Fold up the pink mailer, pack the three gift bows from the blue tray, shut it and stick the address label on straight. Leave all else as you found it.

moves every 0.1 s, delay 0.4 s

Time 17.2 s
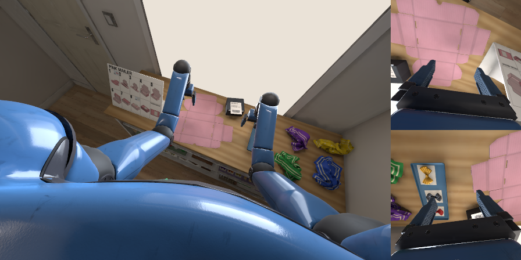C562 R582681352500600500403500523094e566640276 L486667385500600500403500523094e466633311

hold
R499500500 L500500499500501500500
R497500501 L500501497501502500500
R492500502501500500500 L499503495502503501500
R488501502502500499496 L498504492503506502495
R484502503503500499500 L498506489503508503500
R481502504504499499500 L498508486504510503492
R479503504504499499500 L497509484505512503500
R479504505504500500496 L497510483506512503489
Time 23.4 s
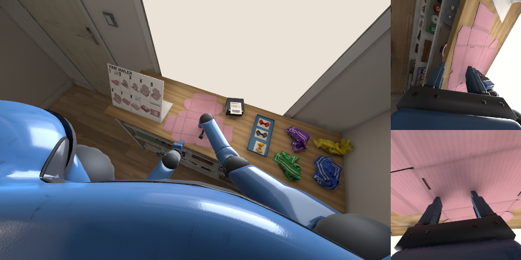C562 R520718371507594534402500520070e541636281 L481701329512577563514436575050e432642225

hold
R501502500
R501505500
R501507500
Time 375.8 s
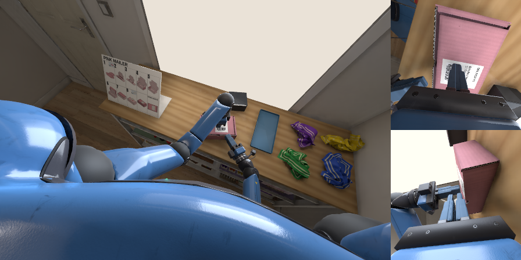C562 R546682338459505591500600495009e552649213 L535686353499600500502500600000e483638294

L500507500
L500506500
hold
hold
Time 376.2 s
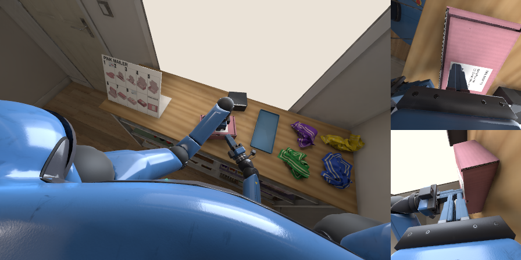C562 R546682338459505591500600495009e552649213 L535688350499600500502500600000e482639291

hold
hold
hold
hold
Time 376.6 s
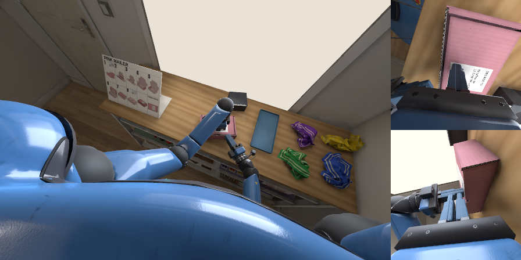C562 R546682338459505591500600495009e553649213 L535689350500600500502500600000e483639292

hold
L500502500
L501498500
L505495500
L510493500
L516495499
L520498499
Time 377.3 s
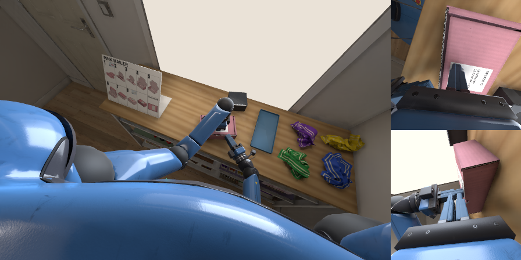C562 R546682338459505591500600495009e552649213 L535688350499600500502500600000e482639291

L517501499
L512503500
L506506501
L502507500
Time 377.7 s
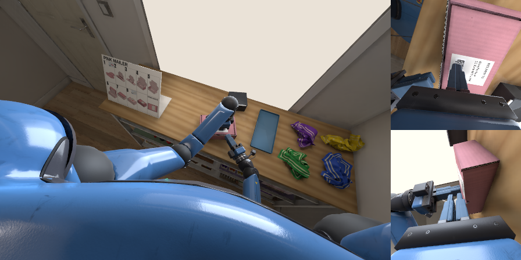C562 R546682338459505591500600495009e553649213 L542686350499600500502500600000e487637294

L500507499
L500507499
hold
hold
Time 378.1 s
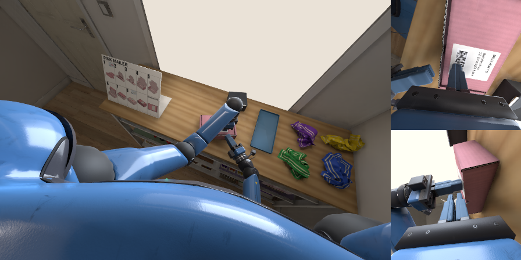C562 R546682338459505591500600495009e552649212 L545688350499600499502501600000e489635294

hold
hold
hold
hold
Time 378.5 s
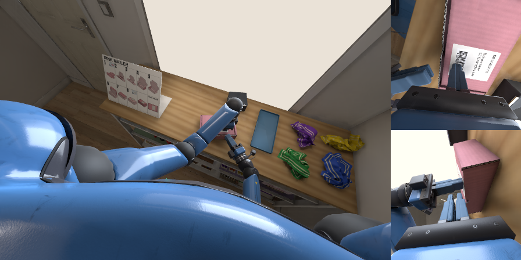C562 R546682338459505591500600495009e553649213 L545689350499600500502500600000e489635295

hold
L500502499
L500498500
L500495503
L501493508499500500500
L501495513
L500498517
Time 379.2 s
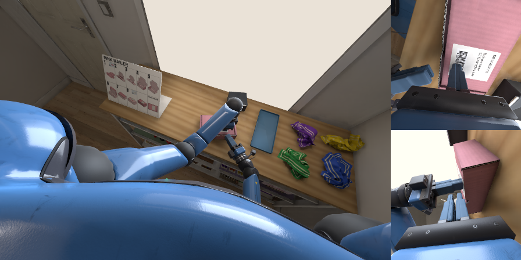C562 R546682338459505591500600495009e553649213 L545688350499600500502500600000e489635295

L500501516
L501503511
L500506505
L500507501
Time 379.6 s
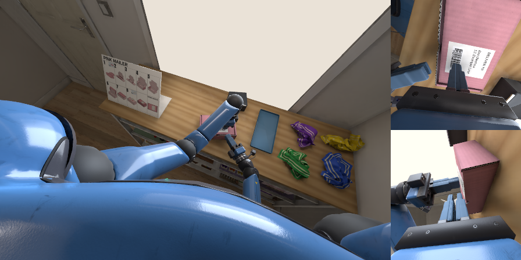C562 R546682338459505591500600495009e552649213 L545686353499600499502501600000e490633297

L500506500
L499507500
L499508500
hold
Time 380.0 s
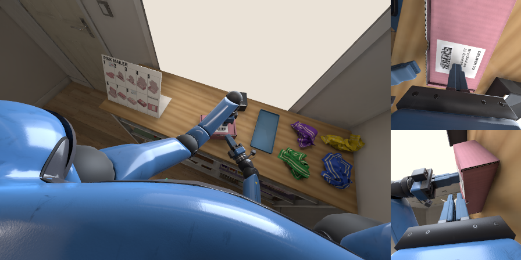C562 R546682338459505591500600495009e552649212 L545688358499600499502502600000e491631300

hold
hold
hold
hold
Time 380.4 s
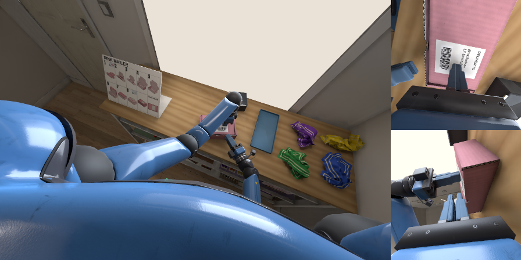C562 R546682338459505591500600495009e553649213 L546688359499600499502501600000e492630301

hold
L500503500
L500498500
L500495504
L500493508
L500494512501500500500
L500498515
L500501514
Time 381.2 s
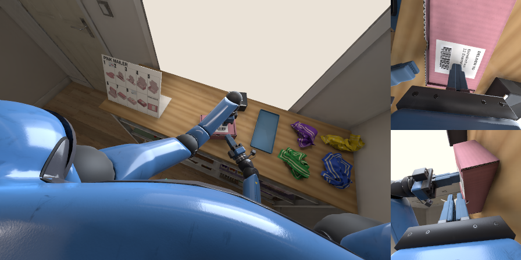C562 R546682338459505591500600495009e552649212 L545687359499600499502501600000e492630301

L501504511
L501506506
L500507501
L499505499
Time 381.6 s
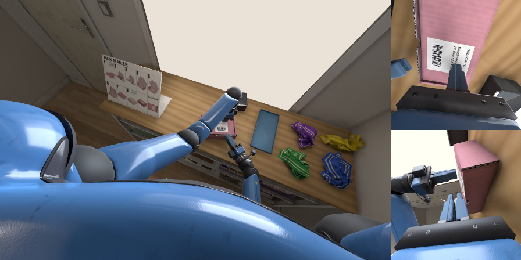C562 R546682338459505591500600495009e552649213 L545686365499600500502501600000e494626306

L499506499
L499507499
hold
hold
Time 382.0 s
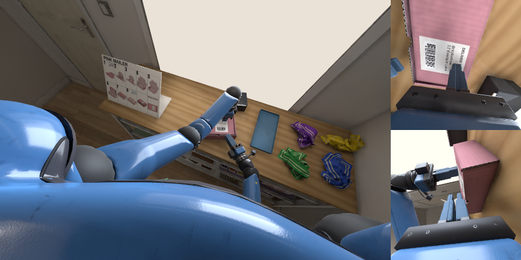C562 R546682338459505591500600495009e553649213 L546688367499600500502500600000e494625307

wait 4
R501499500 L499504499
R502497500500500500505 L499500499
R504495498 L499493499
R505492495500500500513 L500485499500500500514
R506488493 L499480500501500500507
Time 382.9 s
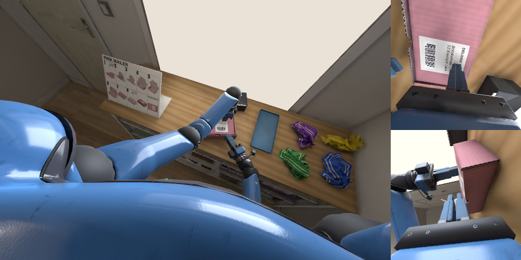C562 R546682338459505591500600495009e552649213 L546688367499600500502500600000e494625307

R507485492500500500507 L497479499502500500515
R509485494500501500500 L493480499504501500500
R510485497501502500507 L488482498507502500515
R511485498501502500500 L481483496508502500500
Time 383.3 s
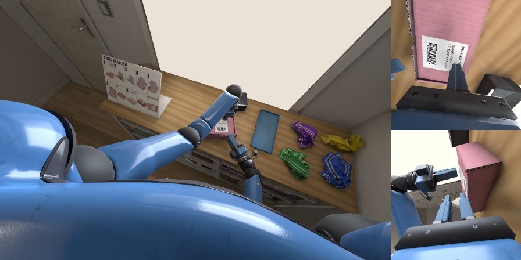C562 R548678336459505591500600495022e551648210 L545682366499600500502500600000e494626306

R511485498500503500507 L476485493507502500530
R511485498500504500500 L472486492507502499500
R511485497500504500507 L469487491507502499511
R512485498500503500500 L470488491507502500500
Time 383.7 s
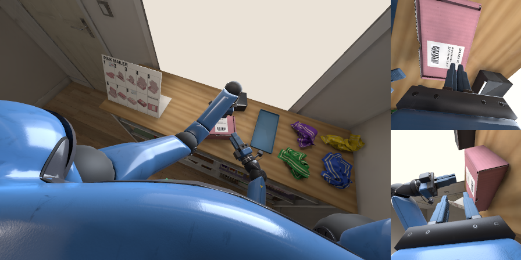C562 R552673334460504592500600495036e548647208 L541675366500600508504492600014e491629303

R512485499500503500507 L471489492508502500509
R512485499500504500500 L472489493508502500500
R512486498500504500507 L473490493507502500507
R513486498500503500500 L475490493507502500500
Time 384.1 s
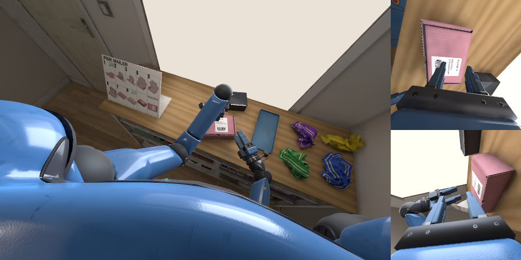C562 R557666333465505594499600495049e546646207 L529669362501598519507481598046e482638294

R513485499500503500507 L475490493507501499507
R512485500500504500500 L475490493507501499500
R513485500501504500507 L475491493508502500508
R513485501501503500500 L475492492508502500500
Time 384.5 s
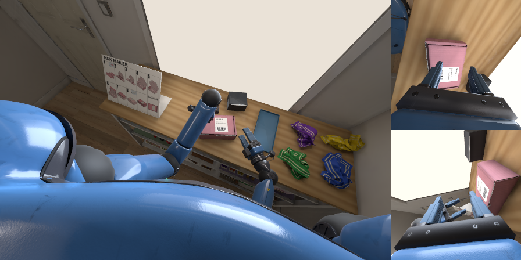C562 R563659333470505595499600495063e543646206 L516663358503595532510468594062e472645284

R513486501500503500507 L474493492507501499507
R514486502500504500500 L475493492507501499500
R514486502500504500504 L476493492507502499504
R512488502500503500500 L479495493506502499500
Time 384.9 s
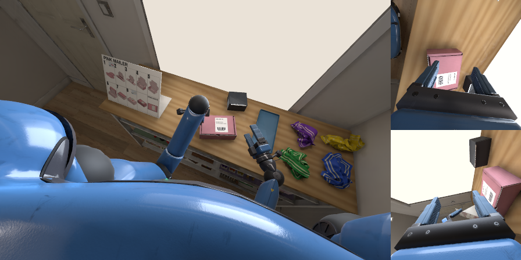C562 R569652333475504597499600495077e542646207 L505659355505590543512457589077e464649274

R509491502500502500500 L483496495505501500500
R507493502 L489498496503500500500
R504496501500501500500 L494499498502500500500
R502499501
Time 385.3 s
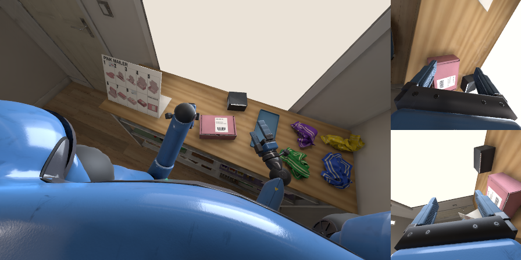C562 R574647333480504598499600495088e541646209 L495657352508586551513449585088e458651267

R500500500500500500505 L499500500500500500505
hold
hold
hold
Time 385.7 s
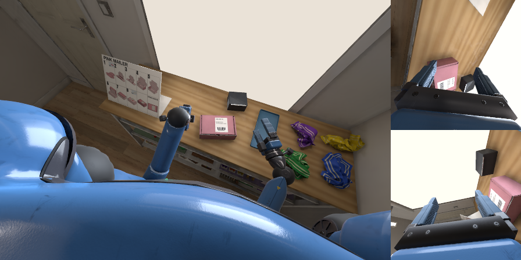C562 R576645334482505598499600495088e542647211 L491656350508583555514445582088e454651261

R500500500500500500497 L501500500500500500497
hold
hold
R500500500500500500507
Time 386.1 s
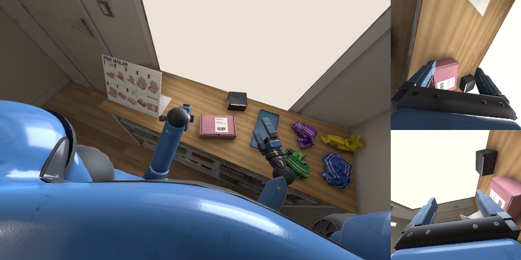C562 R577645334482504598499600495093e542647211 L491656350508584554513445582093e454651260

hold
hold
hold
hold
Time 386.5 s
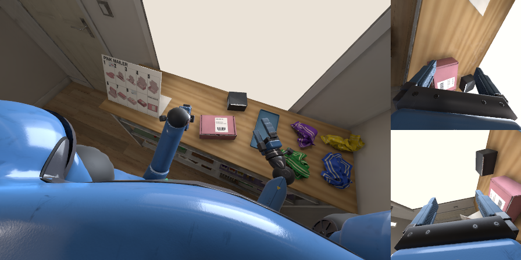C562 R576645334482505598499600495090e542647211 L491656350508584554513445582091e454651261

hold
hold
hold
hold
